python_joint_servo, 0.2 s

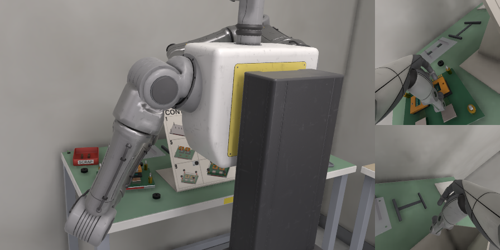R joints 98 44 -95 102 -107 96 -47, 585 -142 217, 0 0 -100, 56 -83 0, 18, tips 16 26 122, 17 74 124, 7 47 80, -11 44 71. L joints 6 24 -35 133 9 -84 35, 479 130 49, 0 -12 -99, -97 25 -3, 22, tips 15 -24 122, 18 -76 124, 7 -48 68, -11 -47 60. Torso joints 813. Base. Camera -638 564 589, 83 -48 -30, -49 -87 4
right.servo_j([1.713, 0.775, -1.659, 1.775, -1.859, 1.669, -0.824])
right.gripper.move(0.018)
right.move_thumb(0.016, 0.026, 0.122)
right.move_index(0.017, 0.074, 0.124)
right.move_middle(0.007, 0.047, 0.080)
right.move_ring(-0.011, 0.044, 0.071)
left.servo_j([0.100, 0.428, -0.615, 2.319, 0.156, -1.470, 0.619])
left.gripper.move(0.022)
left.move_thumb(0.015, -0.024, 0.122)
left.move_index(0.018, -0.076, 0.124)
left.move_middle(0.007, -0.048, 0.068)
left.move_ring(-0.011, -0.047, 0.060)
torso.move(0.813)
base.move(0.000, 0.000, 0.000)

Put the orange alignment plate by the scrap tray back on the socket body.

right.gripper.move(0.019)
right.move_middle(0.007, 0.047, 0.079)
left.servo_j([0.094, 0.427, -0.618, 2.311, 0.150, -1.457, 0.617])
left.gripper.move(0.007)
left.move_thumb(0.016, -0.035, 0.120)
left.move_index(0.019, -0.065, 0.121)
left.move_middle(0.007, -0.048, 0.069)
left.move_ring(-0.011, -0.047, 0.061)
